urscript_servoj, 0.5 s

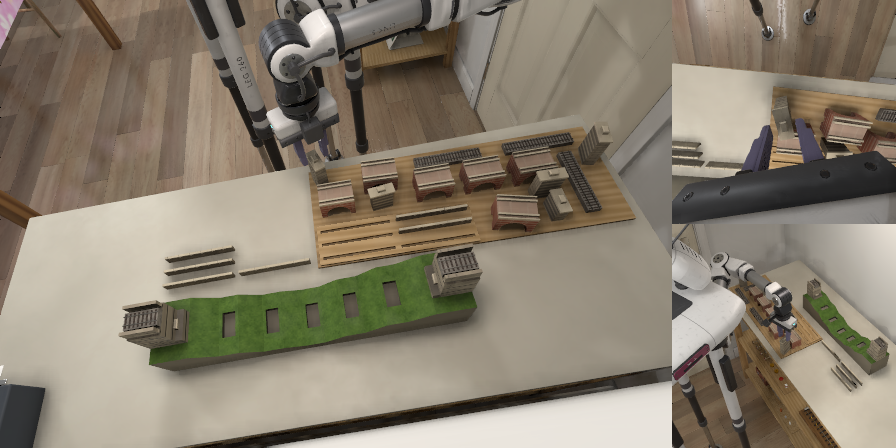R joints -42 102 75 142 71 89 83, 481 -152 112, 0 0 -100, 9 100 0, 33. Torso joints 581. Base. Camera 932 -302 670, -46 16 -87, 52 85 -12
servoj([-0.7258, 1.7884, 1.3032, 2.4825, 1.2312, 1.5603, 1.4463])
rq_move(179)
set_torso([0.581])
set_base([0.000, 0.000, 0.0000])

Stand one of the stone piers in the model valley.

servoj([-0.7219, 1.7619, 1.3887, 2.5056, 1.3164, 1.5256, 1.4354])
set_base([0.000, 0.000, 0.0001])
